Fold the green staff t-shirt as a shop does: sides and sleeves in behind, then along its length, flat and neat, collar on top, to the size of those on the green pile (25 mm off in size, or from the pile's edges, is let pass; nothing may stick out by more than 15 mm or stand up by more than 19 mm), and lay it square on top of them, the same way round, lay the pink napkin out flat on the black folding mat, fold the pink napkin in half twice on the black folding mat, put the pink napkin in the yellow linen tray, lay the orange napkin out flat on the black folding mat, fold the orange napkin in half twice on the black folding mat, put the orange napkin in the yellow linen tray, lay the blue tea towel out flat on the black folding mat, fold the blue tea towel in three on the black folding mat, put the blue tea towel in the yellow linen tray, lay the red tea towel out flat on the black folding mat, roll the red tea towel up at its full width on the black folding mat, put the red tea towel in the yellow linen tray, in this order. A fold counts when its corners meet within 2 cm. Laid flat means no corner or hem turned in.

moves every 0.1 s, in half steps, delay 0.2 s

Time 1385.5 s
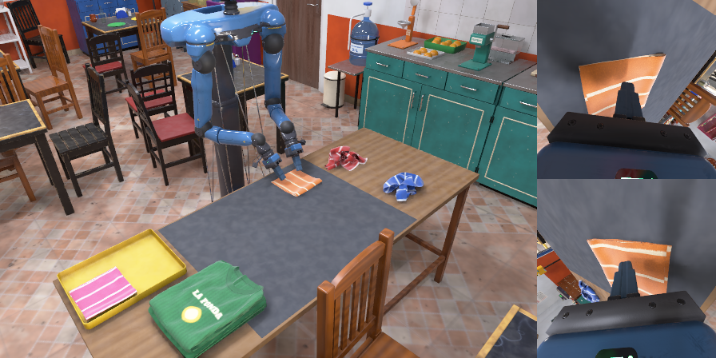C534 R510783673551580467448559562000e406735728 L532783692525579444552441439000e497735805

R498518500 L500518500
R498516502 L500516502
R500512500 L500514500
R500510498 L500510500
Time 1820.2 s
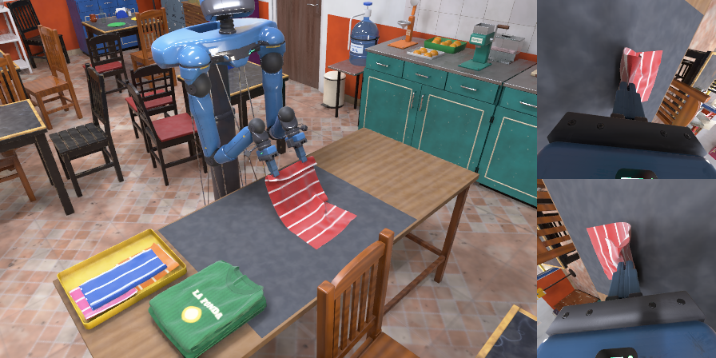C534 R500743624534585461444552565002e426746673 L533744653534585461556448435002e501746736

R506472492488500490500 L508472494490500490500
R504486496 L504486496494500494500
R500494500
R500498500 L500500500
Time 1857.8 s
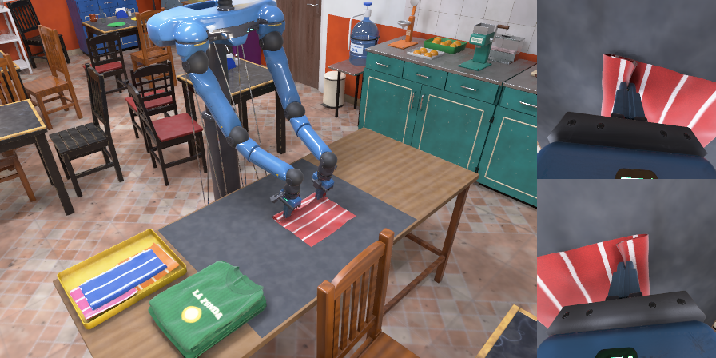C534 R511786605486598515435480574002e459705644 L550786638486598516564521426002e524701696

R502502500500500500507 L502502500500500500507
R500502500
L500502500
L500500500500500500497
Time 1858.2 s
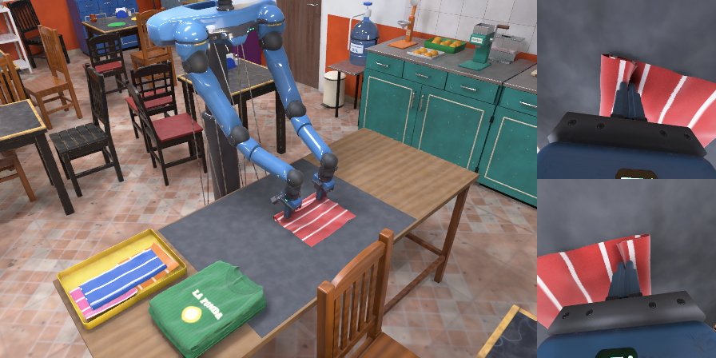C534 R511787605486598515435479574002e460704643 L550787637486598516564521426007e525699694

R500500500500500500497
L500500500500500500506
R500498502500500500506
hold
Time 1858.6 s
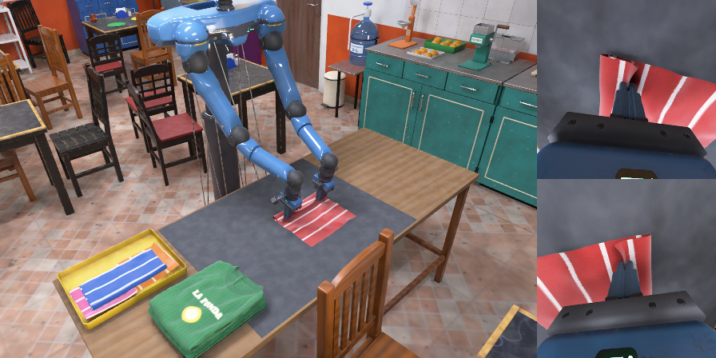C534 R511788605486598515435479574003e460704643 L551787637486598516564521426003e525699694

R500500500
hold
hold
hold
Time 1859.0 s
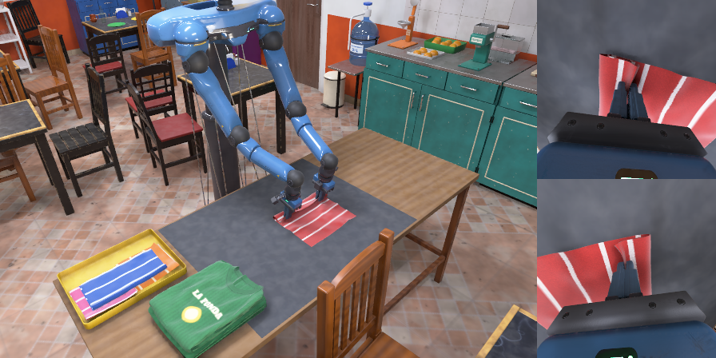C534 R511787605486598515435479574005e460704643 L551787637486598516564521426008e526699694

hold
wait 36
R500500500500500498510 L500498500498500498510
R504500494496500494500 L504500494494500494500
R508500490490500492520 L508502490490500492520
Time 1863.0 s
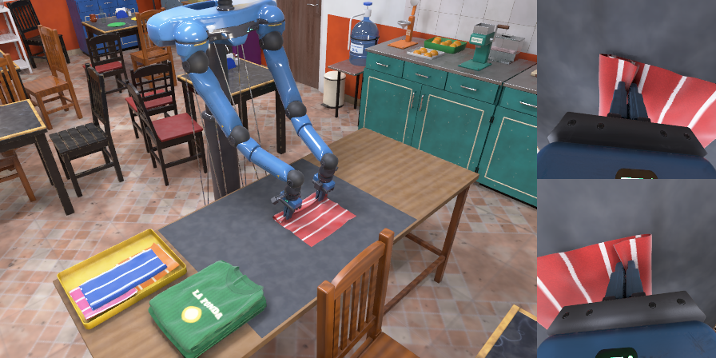C534 R511787605486598515435479574008e460704643 L551787637486598516564521426008e526699694

R510500490488500490500 L508500488490500490500
R508500492488500490509 L506500490490500490528
R506498492490500492500 L506498492490500492500
R506496492492500494500 L506496496492500494500
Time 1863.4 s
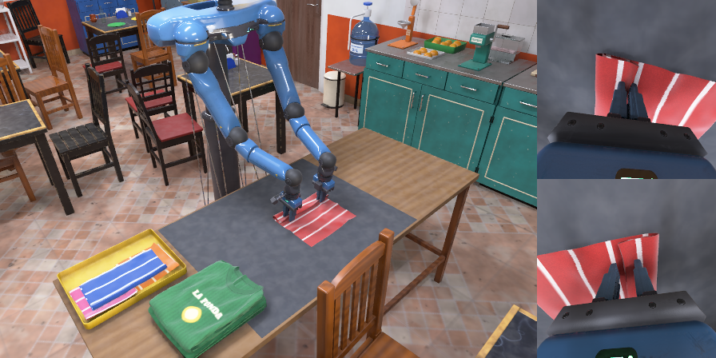C534 R513788603493599509434489575034e458706645 L552787635493599509565512425008e524702697

R504496496494500494500 L506496496492500494500
R500496500496500496500 L502498498494500496500
R500492500496500496500 L500492500
R500488500 L498486502498500498500
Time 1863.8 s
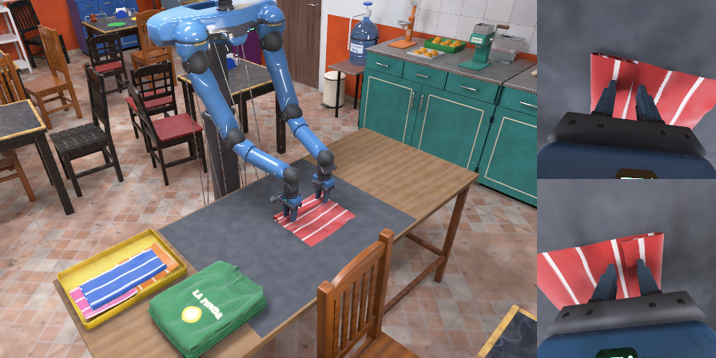C534 R514787602497600503434496575036e455709648 L553787634497600503566504425036e521705701

R500484502498500498500 L498482502498500498500
R500478502 L498480502498500498500
R498478504498500498500 L498478502498500498500
R496478506 L494478506498500498500
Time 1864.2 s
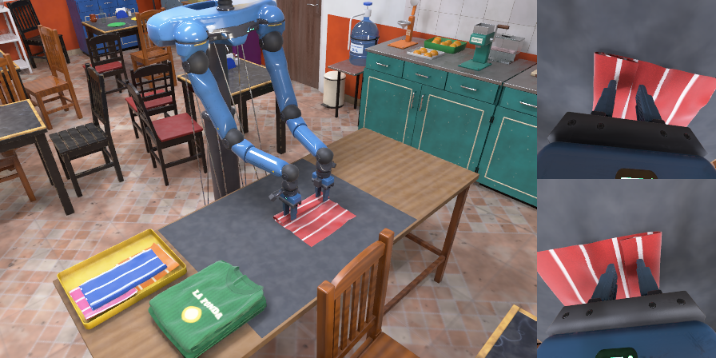C534 R514784602499600501434499575036e453710649 L553784634499600501566502425036e520707703

R488478516496500498500 L486476514496500496500
R478478526494500496500 L478478526494500494500
R471482532492500494500 L471482532494500494500
R474484528492500494500 L474486530494500496500
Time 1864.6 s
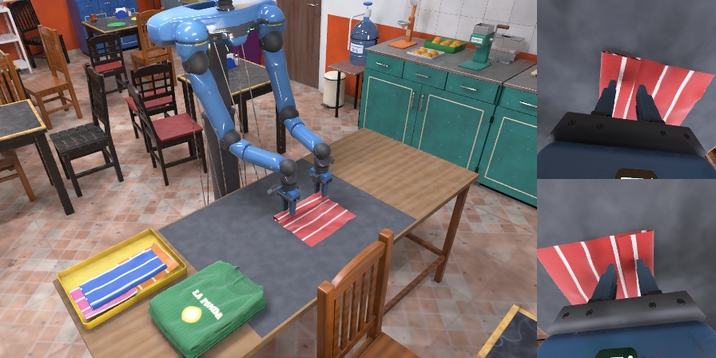C534 R513779604501600498434502575036e449713652 L551779636501600499566498425036e517711708

R484492516 L484492518496500498500
hold
R502502498
hold
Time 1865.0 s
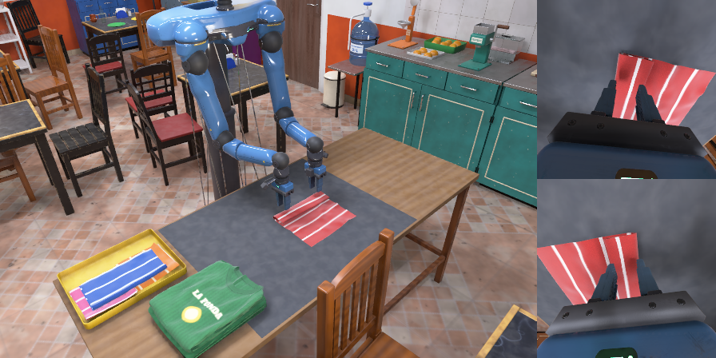C534 R508776609505600494434508575036e441717660 L546776641504600495566493425036e512716717

hold
R498498502
hold
L498498502
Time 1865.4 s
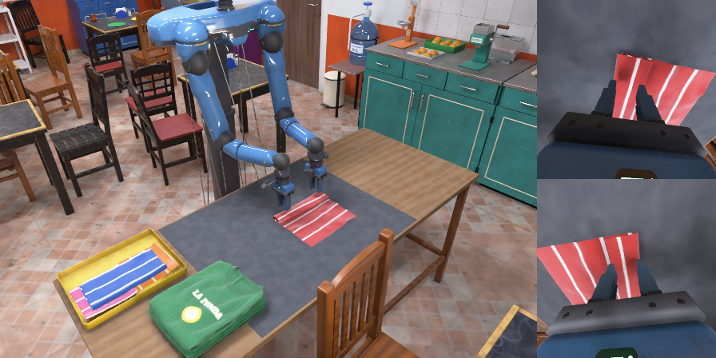C534 R508777609504600494434507575036e441717660 L547776641504600495566494425036e512716717

hold
hold
hold
hold
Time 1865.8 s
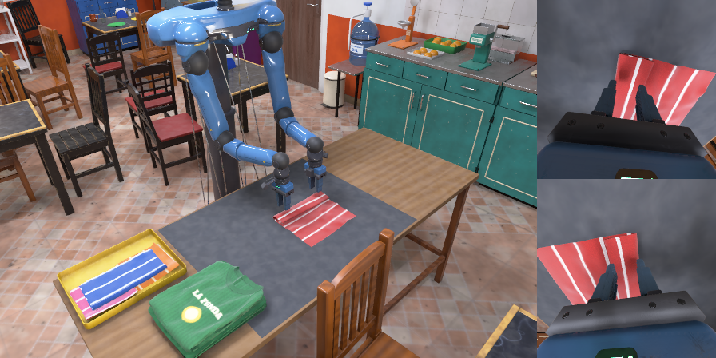C534 R508777609504600494434507575036e441717660 L547776641504600495566493425036e512716717

L498496502
R500498500e500508500 Le498508502
R500498500e500516500 L500498500e500516500
R500498500e500524500 Le500524500
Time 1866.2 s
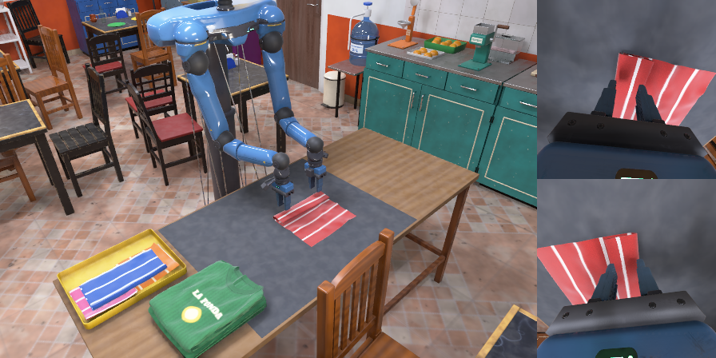C534 R508777609504600494434507575036e441717660 L546776641504600495566493425036e512716717

Re500530500 Le500530498
Re502534498 Le500534498
Re502536498 Le500536498
Re504536498 Le502536496
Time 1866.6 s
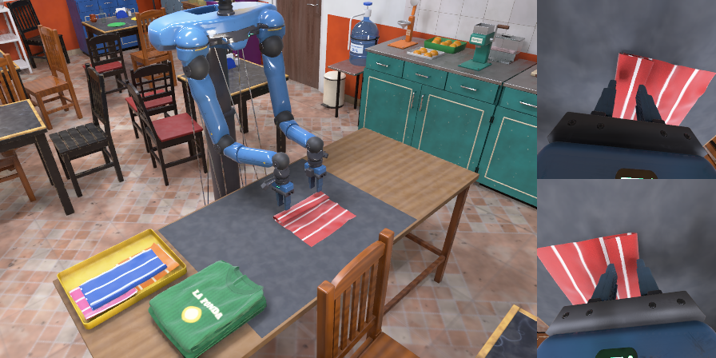C534 R508777609504600494434507575036e441722660 L547776641504600495566493425036e512721717

Re504534496 Le502534496
Re504532496 L500500500e502532496
R500500500e504528496 Le502528496
Re502520498 Le500520496
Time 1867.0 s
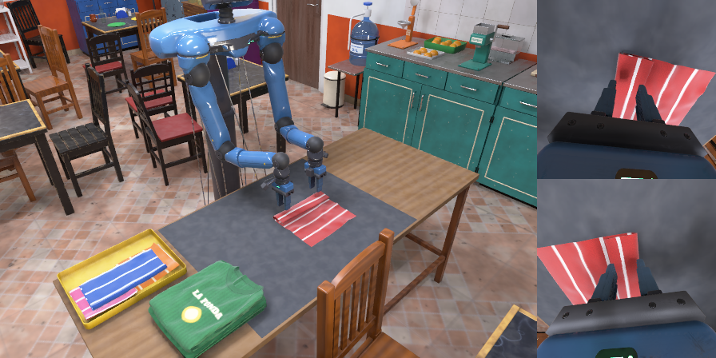C534 R508776609505600494434507575036e442730659 L547776641504600495566493425036e512729717

R500502500 L500500500
hold
hold
hold
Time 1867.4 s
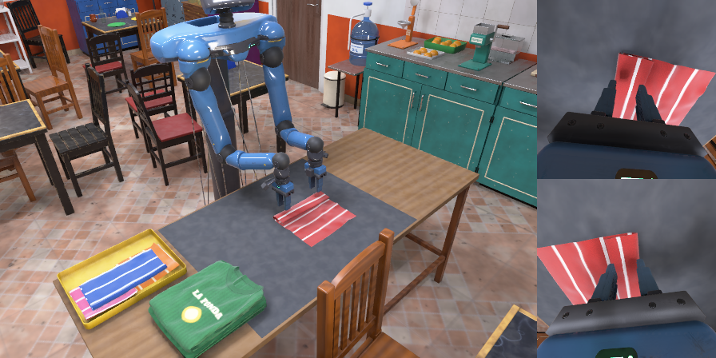C534 R508777609504600494434507575036e442735658 L547776641504600495566493425036e512733716

R500502500502500500514 L500502498502500500514
R502502500504500502529 L502504498502500502529
R504504496504502502500 L504506496502500502500
R504508494504502502540 L506508496504502502540
R504510494504500504540 L506512496504502502529
